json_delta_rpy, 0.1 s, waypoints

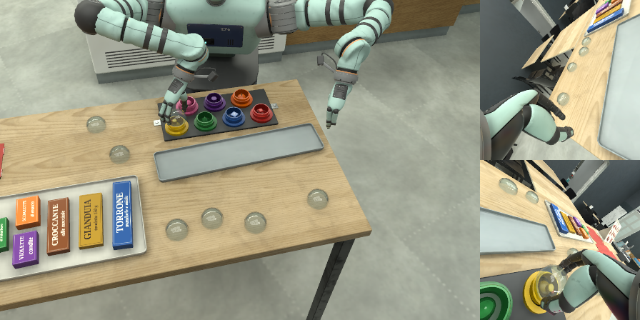R 520 -102 861, 0 0 -100, 77 -64 0, 53, tips 13 8 104, 18 74 105, 4 73 105. L 596 339 932, 0 0 -100, -97 26 0, 8, tips 13 -25 105, 13 -54 106, 5 -37 62. Base. Camera 1514 69 1822, -65 2 -76, -1 100 3

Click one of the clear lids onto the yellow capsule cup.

{"right": {"position": {"x": -1.7, "y": -0.4, "z": -1.4}, "rotation": {"roll": -0.2, "pitch": -0.1, "yaw": 0.4}, "grip": 0.47, "thumb": {"thumb_x": 0.7, "thumb_y": 11.8, "thumb_z": -1.1}, "index": {"index_x": -0.3, "index_y": -6.6, "index_z": 0.2}, "middle": {"middle_x": -0.4, "middle_y": -4.9, "middle_z": -0.7}}, "left": {"position": {"x": 0.2, "y": -0.3, "z": 0.0}, "rotation": {"roll": 0.2, "pitch": 0.2, "yaw": -0.9}, "grip": 0.11, "thumb": {"thumb_x": -0.1, "thumb_y": 0.1, "thumb_z": 0.0}, "index": {"index_x": -0.2, "index_y": -1.3, "index_z": 0.0}, "middle": {"middle_x": -0.1, "middle_y": -0.1, "middle_z": -0.3}}}
